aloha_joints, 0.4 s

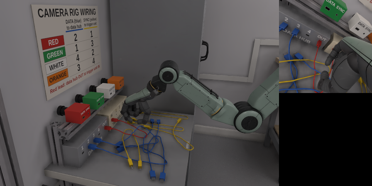R joints -30 30 96 -12 -91 20, 665 309 70, 0 5 -100, 99 11 0, 8, tips 22 37 129, 24 76 131, 8 53 90, -13 49 80. Torso joints 544. Camera 197 963 512, 53 -77 -36, -83 -56 0
[-0.517, 0.529, 1.681, -0.203, -1.585, 0.356, 0.07, 0.022, 0.037, 0.129, 0.024, 0.076, 0.131, 0.008, 0.053, 0.090, -0.013, 0.049, 0.080, 0.544]

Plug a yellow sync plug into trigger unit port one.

[-0.509, 0.521, 1.643, -0.199, -1.542, 0.363, 0.04, 0.023, 0.041, 0.127, 0.025, 0.071, 0.129, 0.008, 0.053, 0.089, -0.013, 0.049, 0.079, 0.544]
